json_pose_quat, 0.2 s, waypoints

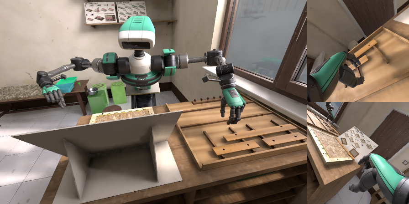R 418 -434 113, 36 32 -88, 66 58 48, 50, tips 15 2 124, 15 91 125, 6 44 74, -9 40 66, -21 40 59. L 615 385 82, -1 0 -100, -100 -10 1, 39, tips 15 -20 125, 24 -74 125, 7 -74 125, -10 -41 66, -22 -39 59. Base. Camera 1102 19 476, -87 5 -49, 9 100 -4
{"right": {"position": [0.418, -0.434, 0.113], "rotation": [0.103, 0.398, 0.883, 0.227], "gripper": 0.050, "thumb": [0.015, 0.002, 0.124], "index": [0.015, 0.091, 0.125], "middle": [0.006, 0.044, 0.074], "ring": [-0.009, 0.040, 0.066], "little": [-0.021, 0.040, 0.059]}, "left": {"position": [0.615, 0.385, 0.082], "rotation": [0.003, 0.741, -0.672, -0.001], "gripper": 0.039, "thumb": [0.015, -0.020, 0.125], "index": [0.024, -0.074, 0.125], "middle": [0.007, -0.074, 0.125], "ring": [-0.010, -0.041, 0.066], "little": [-0.022, -0.039, 0.059]}, "base": [0.000, 0.000, 0.000]}

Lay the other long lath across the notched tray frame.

{"right": {"position": [0.419, -0.434, 0.113], "middle": [0.006, 0.044, 0.075]}, "left": {"position": [0.632, 0.438, 0.082], "rotation": [0.001, 0.741, -0.671, -0.002], "middle": [0.006, -0.074, 0.125], "ring": [-0.010, -0.040, 0.065], "little": [-0.022, -0.039, 0.060]}}
